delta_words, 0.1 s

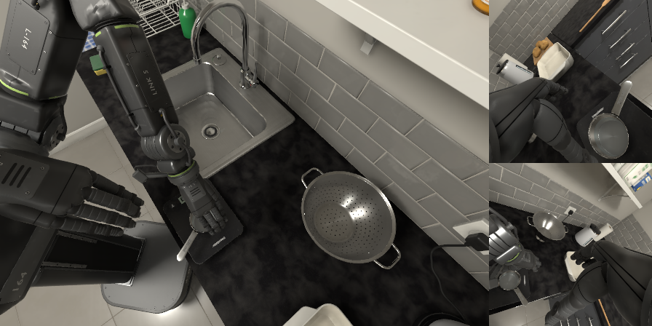R -192 285 90, 0 100 0, 99 0 -14, 81, tips 13 -10 103, 18 89 104, 3 89 105, -11 90 102, -24 88 86. L -107 543 144, 0 100 0, -57 0 82, 81, tips 13 18 99, 17 -96 101, 3 -98 101, -11 -98 97, -23 -93 82. Camera 1609, 0 89 45, 100 1 0

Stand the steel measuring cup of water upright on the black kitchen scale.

R right 0 tipaway 0 L left 1 down 1 near 1t499500500i500497498m500500500r500500500l499497498
